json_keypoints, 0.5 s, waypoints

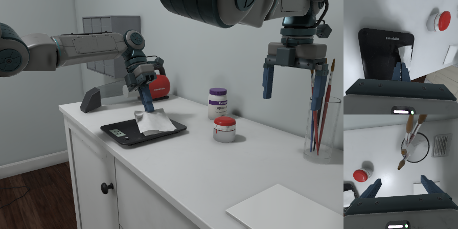R 718 18 155, 0 0 -100, 0 -100 0, 110. L 565 377 72, 0 -48 -87, -1 -87 48, 2. Camera 137 -348 320, 55 78 -30, 82 -58 -1
{"right": {"points": [718.4, 18.1, 274.7, 718.2, 82.8, 154.6, 718.0, -47.2, 154.8]}, "left": {"points": [565.4, 435.6, 177.4, 565.4, 368.0, 77.7, 565.5, 386.9, 67.2]}}

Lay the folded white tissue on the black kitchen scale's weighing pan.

{"right": {"points": [718.2, 17.7, 274.5, 718.1, 82.5, 154.5, 717.9, -47.5, 154.6]}, "left": {"points": [565.3, 474.2, 145.6, 565.6, 405.7, 46.5, 565.8, 423.1, 36.5]}}
